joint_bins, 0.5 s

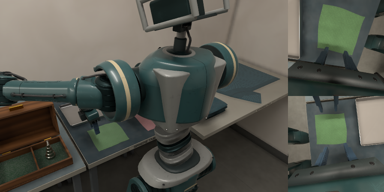R joints 72 29 -92 120 -112 63 -7, 332 31 113, 2 44 -90, 99 14 9, 49. L joints 91 60 -120 131 -106 58 -17, 313 193 69, 0 -17 -98, -100 0 0, 48. Torso joints 475. Base. Camera -458 453 718, 71 -48 -51, -54 -84 5

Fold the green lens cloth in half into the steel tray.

90 118 118 108 92 99 151 103 114 122 125 119 113 119 132 103 128 128 128 128
